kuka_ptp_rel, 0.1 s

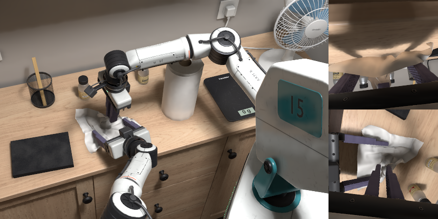R joints 109 32 -113 76 -79 80 -14, 582 -237 919, 11 -7 -99, 81 -58 13, 14. L joints 93 -13 -123 74 -155 40 -77, 583 -232 857, 71 -50 -50, 58 81 0, 100. Torso joints 306. Camera 176 516 1962, 19 -62 -76, -92 -39 9

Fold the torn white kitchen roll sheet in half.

R: PTP_REL {A1 -0.04, A2 -0.01, A3 0.02, A4 -0.08, A5 0.00, A6 -0.02, A7 -0.06}
L: PTP_REL {A1 0.00, A2 -0.07, A3 -0.01, A4 -0.06, A5 0.06, A6 0.01, A7 -0.04}
